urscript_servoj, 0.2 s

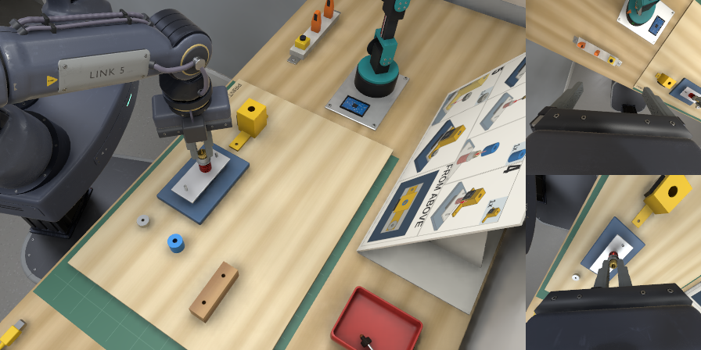R joints 16 31 45 109 -44 66 121, 405 -118 860, -1 0 -100, 93 36 0, 14. L joints -8 25 -2 68 -19 89 7, 512 252 1021, 0 0 -100, 0 -100 0, 110. Torso joints 405. Base. Camera 604 -531 1459, -12 53 -84, 98 19 -2
servoj([0.2708, 0.5494, 0.7914, 1.9097, -0.7653, 1.1524, 2.1188]) # right
rq_move(223) # right
servoj([-0.1370, 0.4343, -0.0365, 1.1925, -0.3329, 1.5540, 0.1156]) # left
rq_move(0) # left
set_torso([0.405])
set_base([0.000, 0.000, 0.0000])

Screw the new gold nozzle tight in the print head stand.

servoj([0.1969, 0.5172, 0.6903, 1.9122, -0.7236, 1.1134, 2.5896]) # right
rq_move(255) # right
set_base([0.000, 0.000, 0.0001])
